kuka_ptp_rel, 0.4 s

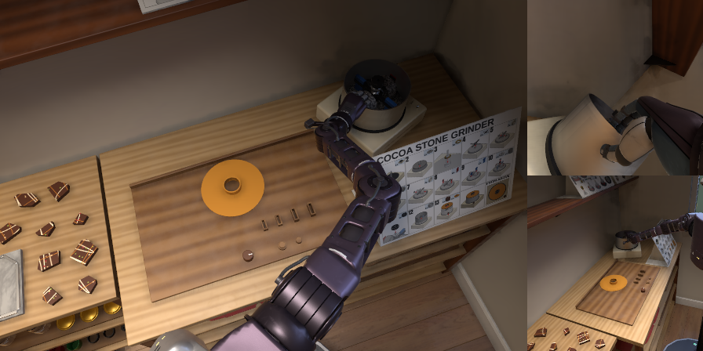R joints 4 68 -19 60 -11 -57 108, 353 -746 174, 8 -62 -78, 12 -77 63, 25, tips 13 21 104, 17 58 105, 4 58 105, -11 58 102, -23 60 92. Torso joints 773. Base. Camera 0 -57 1156, 36 -31 -88, -74 -67 -7

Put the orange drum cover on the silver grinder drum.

PTP_REL {A1 3.67, A2 1.00, A3 0.64, A4 3.72, A5 2.29, A6 -3.93, A7 -5.70}
GRIP(24.9)
SET_middle({middle_x -1.0, middle_y -0.5, middle_z -0.6})
